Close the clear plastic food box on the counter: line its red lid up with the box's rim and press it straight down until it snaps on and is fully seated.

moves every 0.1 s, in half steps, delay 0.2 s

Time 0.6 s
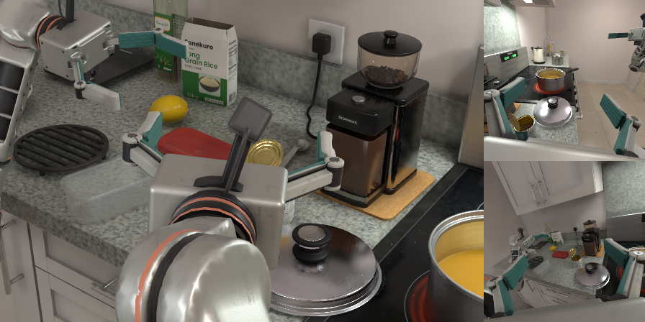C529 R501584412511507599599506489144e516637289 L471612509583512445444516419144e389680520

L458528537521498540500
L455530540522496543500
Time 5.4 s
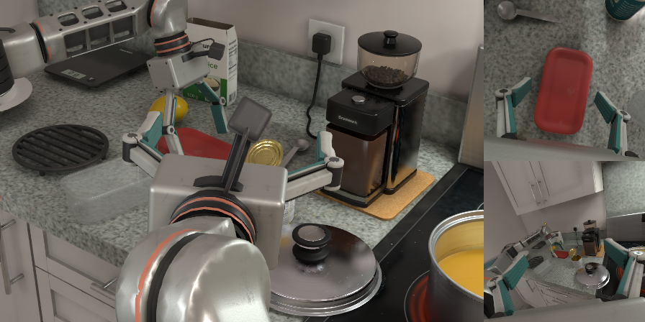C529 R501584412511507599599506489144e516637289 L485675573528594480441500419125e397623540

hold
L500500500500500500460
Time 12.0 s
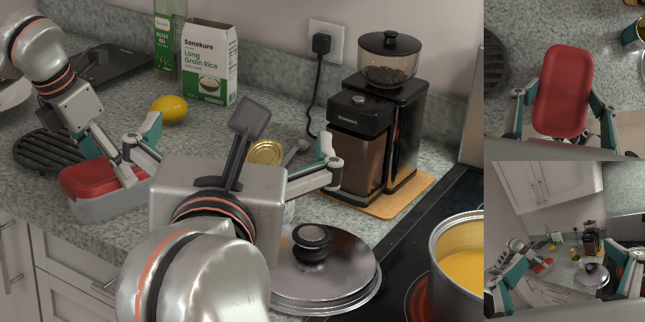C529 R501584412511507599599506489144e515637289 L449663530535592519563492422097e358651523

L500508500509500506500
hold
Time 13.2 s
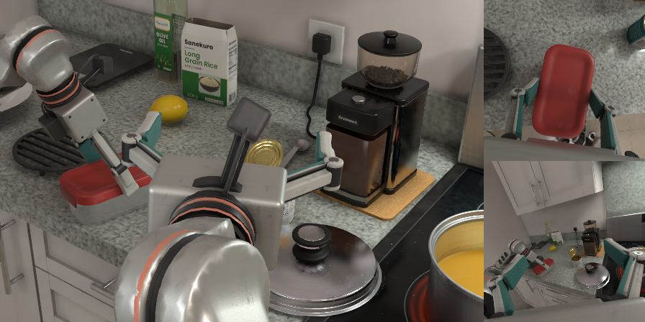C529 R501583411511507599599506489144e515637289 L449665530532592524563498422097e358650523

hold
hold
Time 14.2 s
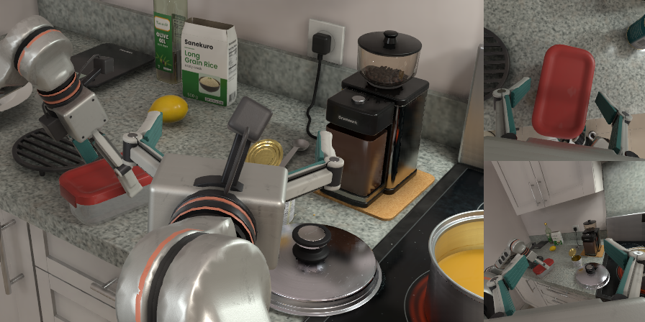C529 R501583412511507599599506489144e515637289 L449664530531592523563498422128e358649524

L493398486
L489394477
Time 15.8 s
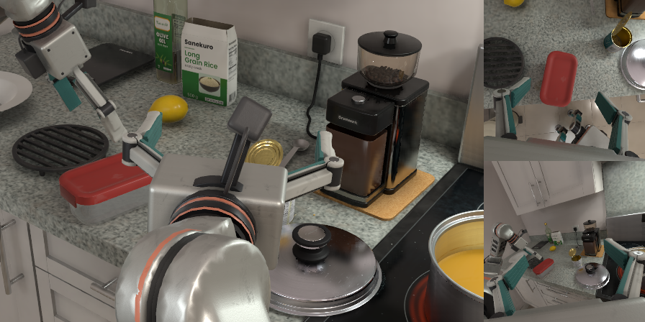C529 R501584412511507599599506489144e515637289 L446636523531592524563499422128e366631532

hold
hold
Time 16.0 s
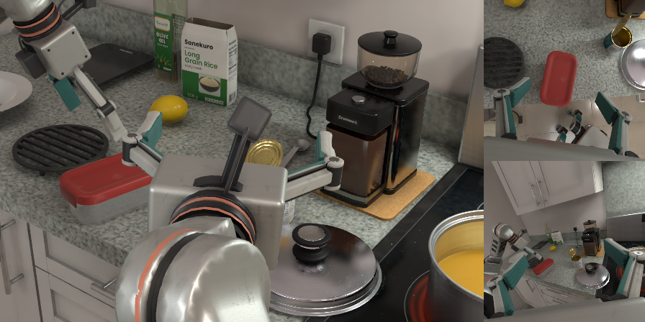C529 R501584412511507599599506489144e515637289 L446636523531592524563499422128e366631532

hold
hold
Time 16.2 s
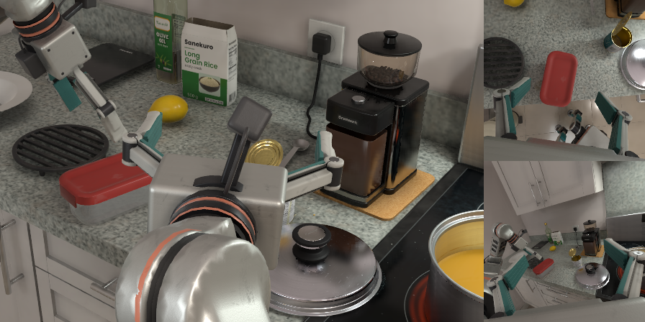C529 R501584412511507599599506489144e515637289 L446636523531592524563499422128e366631532

hold
hold
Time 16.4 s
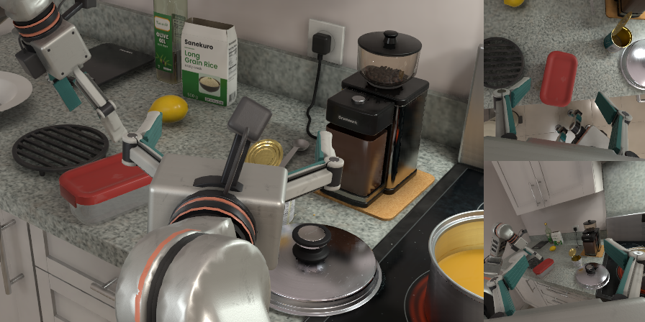C529 R501584412511507599599506489144e515637289 L446636523531592524563499422128e366631532

hold
hold
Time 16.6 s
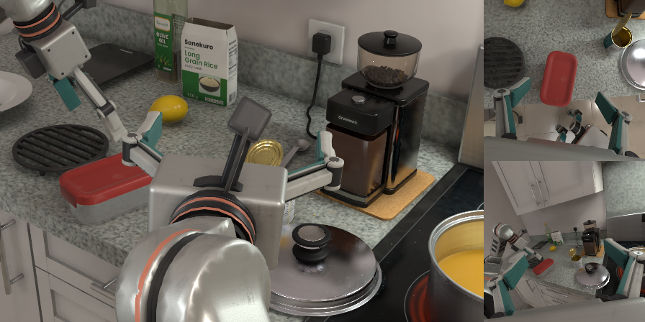C529 R501584412511507599599506489144e515637289 L446636523531592524563499422128e366631532

done
